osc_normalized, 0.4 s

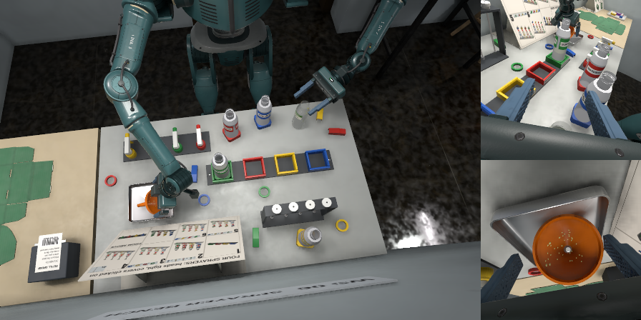R 580 -326 58, 0 -56 -83, 100 0 0, 110. L 355 214 197, 39 -85 -36, -91 -42 0, 69. Base. Camera 826 -50 1021, -34 3 -94, 13 99 -1

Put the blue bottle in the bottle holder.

[0.006, 0.082, 0.135, 0.000, 0.000, 0.000, -1.00, 0.065, -0.051, 0.155, 0.331, 0.145, -0.028, -0.22, 0.000, 0.000, 0.000]
